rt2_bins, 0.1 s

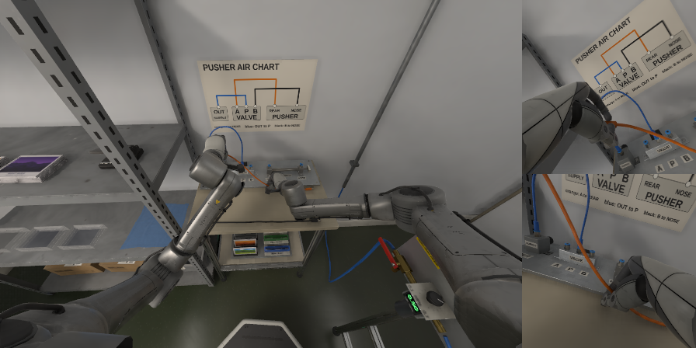R 697 2 29, 22 39 -90, 97 1 24, 0, tips 18 45 135, 18 56 136, 7 47 77, -11 44 69. L 672 176 251, 57 6 -82, -80 -16 -57, 0, tips 18 -39 122, 19 -62 123, 7 -48 70, -11 -46 62. Base. Head 3 44. Camera 138 4 668, 71 4 -70, 5 -100 0

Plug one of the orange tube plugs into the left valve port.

0 128 128 134 126 128 128 255 128 128 128 128 128 128 128 128 127 128 128 127 128 129 126 128 128 128 255 128 128 128 128 128 128 128 128 128 128 128 128 128 128 128 128 128
